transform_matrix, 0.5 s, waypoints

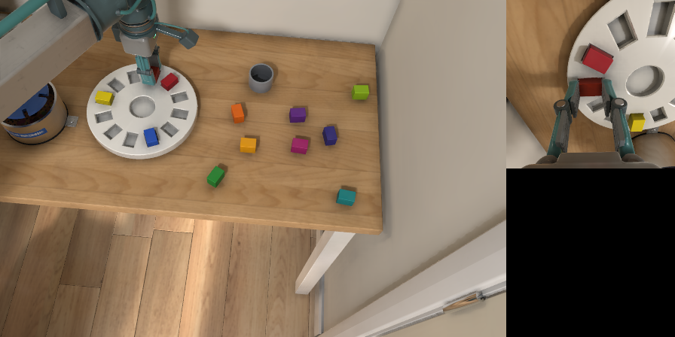R 751 -426 37, 0 -1 -100, -99 13 0, 29. Base. Camera 186 -641 801, 43 -1 -90, 7 -100 4
matrix: -0.127 -0.992 -0.002 0.751 -0.992 0.127 -0.009 -0.426 0.009 0.001 -1.000 0.037; gripper: 0.029
base: 0.000 0.000 0.000

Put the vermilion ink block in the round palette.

matrix: -0.127 -0.992 -0.002 0.752 -0.992 0.127 -0.009 -0.426 0.009 0.001 -1.000 0.036; gripper: 0.048
